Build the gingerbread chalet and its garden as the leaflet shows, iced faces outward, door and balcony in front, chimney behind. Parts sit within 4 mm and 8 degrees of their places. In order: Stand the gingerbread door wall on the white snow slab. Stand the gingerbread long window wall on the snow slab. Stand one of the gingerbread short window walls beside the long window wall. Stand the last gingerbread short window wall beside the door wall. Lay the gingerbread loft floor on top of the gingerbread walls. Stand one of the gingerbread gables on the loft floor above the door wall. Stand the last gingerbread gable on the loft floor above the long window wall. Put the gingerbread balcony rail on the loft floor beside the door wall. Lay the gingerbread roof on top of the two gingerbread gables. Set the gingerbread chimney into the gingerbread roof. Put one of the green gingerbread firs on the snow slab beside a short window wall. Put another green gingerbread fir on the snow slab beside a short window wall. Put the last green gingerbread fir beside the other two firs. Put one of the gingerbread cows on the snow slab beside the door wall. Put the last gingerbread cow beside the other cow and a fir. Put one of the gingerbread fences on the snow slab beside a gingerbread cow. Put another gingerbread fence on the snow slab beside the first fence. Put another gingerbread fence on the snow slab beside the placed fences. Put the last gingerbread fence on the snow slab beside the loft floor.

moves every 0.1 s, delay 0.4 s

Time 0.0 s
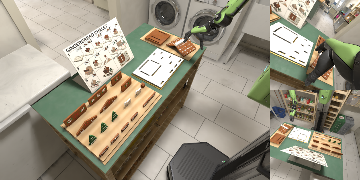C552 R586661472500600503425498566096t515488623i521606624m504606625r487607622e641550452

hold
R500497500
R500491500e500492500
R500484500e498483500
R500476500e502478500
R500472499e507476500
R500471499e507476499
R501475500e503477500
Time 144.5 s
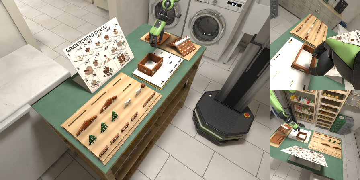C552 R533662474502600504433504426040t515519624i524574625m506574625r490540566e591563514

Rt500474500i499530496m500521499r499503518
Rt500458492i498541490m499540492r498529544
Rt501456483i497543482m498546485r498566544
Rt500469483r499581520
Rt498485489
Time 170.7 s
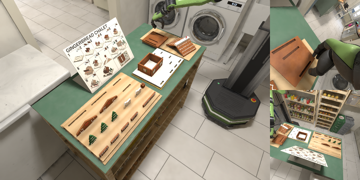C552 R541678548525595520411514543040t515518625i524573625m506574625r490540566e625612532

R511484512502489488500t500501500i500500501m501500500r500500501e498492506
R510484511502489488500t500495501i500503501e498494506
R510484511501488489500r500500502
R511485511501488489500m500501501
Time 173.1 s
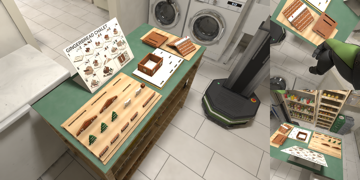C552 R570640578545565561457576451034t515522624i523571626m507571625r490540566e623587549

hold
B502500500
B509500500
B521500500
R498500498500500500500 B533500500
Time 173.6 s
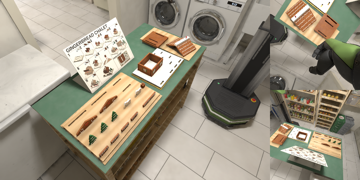C552 R571639579545565561460576449034t515522624i523571626m507571625r490540566e623587549

R497501496 B544500500
B553500500
B560500500
B563500500
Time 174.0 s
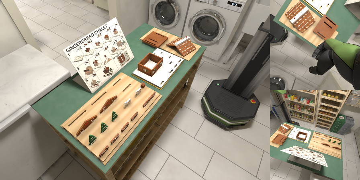C552 R568639576544566561460575448034t515522624i523571626m507571625r490540566e621587546

B565500500
B565500500
B562500500
B556500500
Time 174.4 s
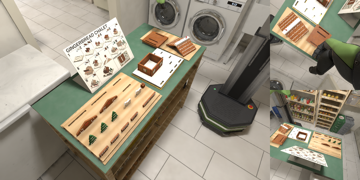C552 R552639557544566561460575448034t515522624i523571626m507571625r490540566e607587529

B548500500
B538500500
B527500500
B514500500
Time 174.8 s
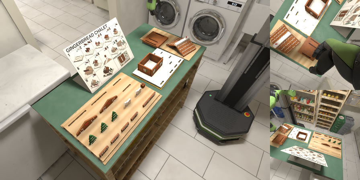C552 R535639535545565561460576448034t515522624i523571626m507571625r490540566e590587508

hold
hold
hold
hold
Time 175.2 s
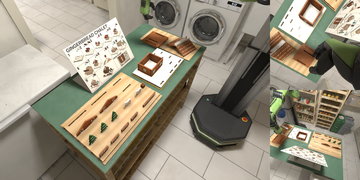C552 R525639523545565561460576449034t515522624i523571626m507571625r490540566e579587495

hold
hold
hold
hold
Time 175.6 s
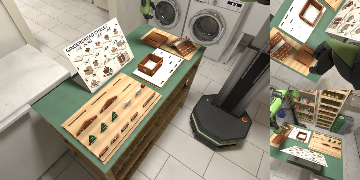C552 R526639524544566561460575448034t515522624i523571626m507571625r490540566e579587494

R501501500
R500505499e500505500
R500510499e500511500
R500515500e500517500
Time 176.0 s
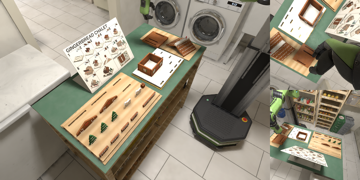C552 R526639524545565561460576448034t515522624i523571626m507571625r490540566e578587494

R500520500e500520500
R500525500e500521500
R500526500e500521500
R500524500e500521500
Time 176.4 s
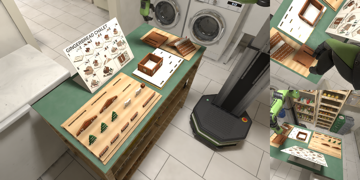C552 R526642524545565561460576448034t515522624i523571626m507571625r490540566e578589494

R500521500e500521500
R500520500e500521500
R500519500e500521500
R500520500e500521500
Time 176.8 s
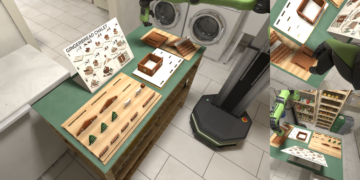C552 R526653524544565561460576448034t515522624i523571626m507571625r490540566e578598494

R500521500e500521500
R501522500e500521500
R500520500e500521500
R500520500e500521500
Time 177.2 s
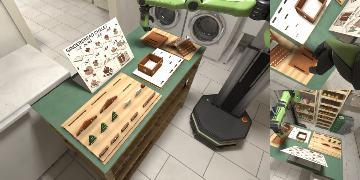C552 R526662524544566561460576448034t515522624i523571626m507571625r490540566e578607494

R500520500e500521500
R500521499e500521500
R500521499e500521500
R500521500e500521500
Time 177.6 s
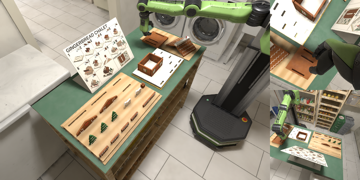C552 R526671524544566561460576448034t515522624i523571626m507571625r490540566e578616494

R500521500e500521500
R500520500e500521500
R500518500e500521500
R500514500e500521501
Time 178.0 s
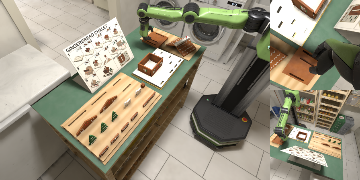C552 R526680524544565561460576448034t515522624i523571626m507571625r490540566e578625494

R501510500e500515501
hold
hold
hold
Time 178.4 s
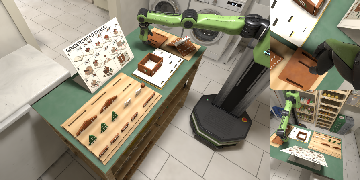C552 R526689524544566561460576448034t515522624i523571626m507571625r490540566e578634494

hold
hold
hold
hold
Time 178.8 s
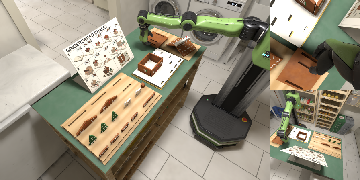C552 R526690524545565561460576448034t515522624i523571626m507571625r490540566e579638494

R500501500
R500502500
R500503500e500504500
R500503499e500505500
R500503500e500504500
R500503500e500503500
R501504500e500504500
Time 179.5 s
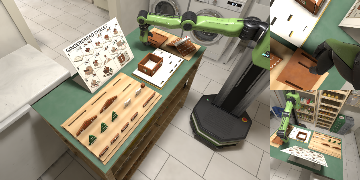C552 R526691524545565561460576448034t515522624i523571626m507571625r490540566e579638494

R500504500e500505500
R500504500e500505500
R500505500e500505500
R500505500e500505500
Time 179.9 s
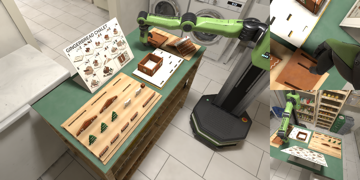C552 R526692524544565561460576448034t515522624i523571626m507571625r490540566e579640494

R500505500e500505500
R500505500e500505500
R500505499e500505500
R500504499e500505500
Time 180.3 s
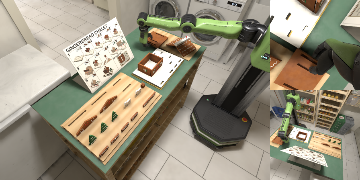C552 R526694524544565561460576448034t515522624i523571626m507571625r490540566e579642494

R500504500e500505500
R501504500e500504500
R501504500e500504500
R500503500e500503500
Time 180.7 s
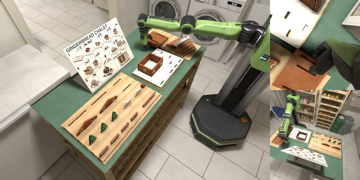C552 R526697524544565561460576448034t515522624i523571626m507571625r490540566e579644494

R500503500e500503500
R500503500e500503500
R500500500
Rm500503500
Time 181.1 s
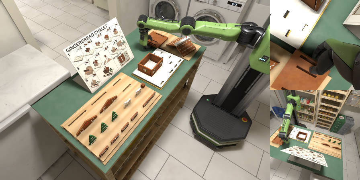C552 R526698524545565561460576448034t515522624i523571626m507571625r490540566e578646494

hold
hold
hold
hold
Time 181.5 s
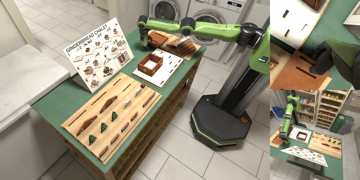C552 R526699524544566561459575448033t515522624i523571626m506570625r490540566e579647494

R499500498500500500500
R498500496499500501500m500502501
R497500495
R497499496499500502500
R497499496498500502500
R497500495
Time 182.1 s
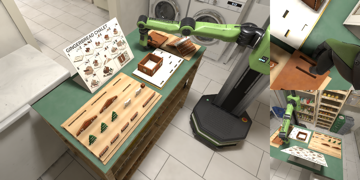C552 R525699523544566561459575448034t515522624i523571626m506571625r490540566e579647494

R497500495499500502500m500499500
R497500495499500502500
R497500495499500502500
R497501495499500502500
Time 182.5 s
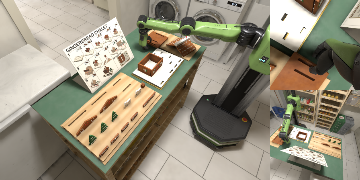C552 R524699522543568559458573446035t515522624i523571626m506573626r490540566e578646494

R497501495499500502500
R497500495498500502500
R497500495
R497500495499500502500
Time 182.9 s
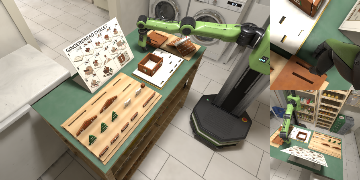C552 R522699519541570558456571445034t515522624i523571626m506572626r490540566e578645493

R497500495499500502500
R497500496498500502500
R498501497
hold
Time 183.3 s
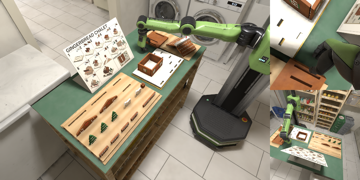C552 R521699517539572557454569444034t515522624i523571626m506571626r490540566e578644492

hold
hold
hold
B498500500
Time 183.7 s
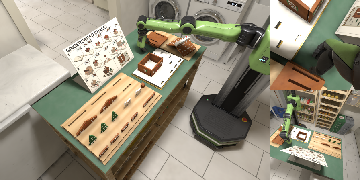C552 R520700516538574555453567443034t515522624i523571626m506571626r490540566e578643492

B497500500
Rm500501500 B496500500
B494500500
B493500500
B492500500
B491500500
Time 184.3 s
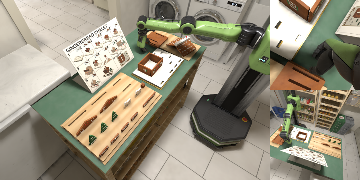C552 R520700516538574555453567443034t515522624i523571626m506571626r490540566e578643492

B490500500
Rm500501500 B490500500
B490500500
B489500500
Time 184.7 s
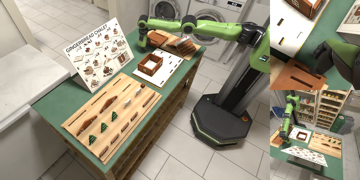C552 R522700518538574555453567443034t515522624i523571626m506571625r490540566e580643494

B489500500
Rm500501500 B490500500
B491500499
B491500499
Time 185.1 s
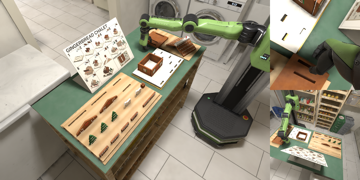C552 R525700522538574555453567443034t515522624i523571626m506571625r490540566e583643498

B492500500
B493500500
B494500500
Ri500499499 B495500500
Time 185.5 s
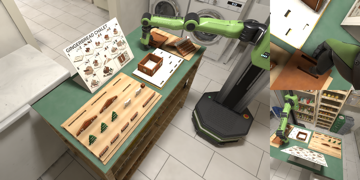C552 R528700525538574555453567443034t515522624i523571626m506572625r490540566e586643501

B497500500
B498500500
hold
Rm500499500
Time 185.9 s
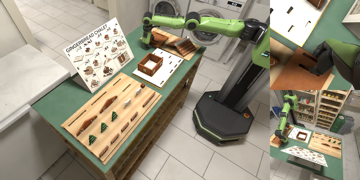C552 R529699528538574555452567443035t515522624i523572626m506572625r490540566e588643504

Ri501499500
hold
hold
R500500500500500500500
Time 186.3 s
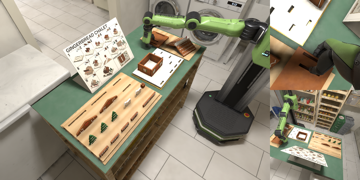C552 R530699528538574555452567443035t515522624i523572625m506572625r490540566e588643505

Rt500505500i499500500
Ri499501500m500501500
Rt500505500
Rt500504500
Rt500504500
Rt500504500
Rt500501499m500499500
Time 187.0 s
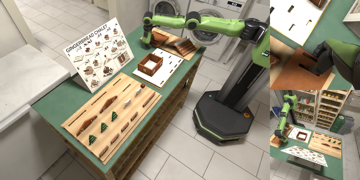C552 R530700528538575555452567442031t515526624i524572625m506571625r490540566e588643505

Rt500504499i500498500m500497500r500500499
Rt500507498i500496500m500496499r500500497
hold
Rt500507498i500497499m500496498r500500497
R500498500i500497499r500500497
R500491500e500492500
R500484500r500500497e500483500
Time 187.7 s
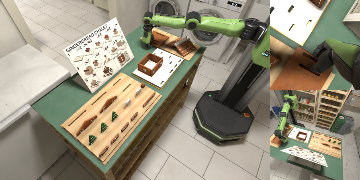C552 R530700528538574555452567443026t515530624i524571625m507571625r490540564e588643505

R501481499r500501497e500479500
R501484499m499496500e500484500
R500491499t501502500i499498500r500501497e500492500
Rr500501498
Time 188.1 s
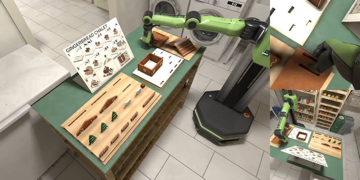C552 R530697529538574555453567443022t515532623i524570625m507570624r490540561e588642504

Rt501502500i500498500m500496499
R500499500t501503500i500498500r500501499
Rr500501499
Rt500504499i500498499m500496498
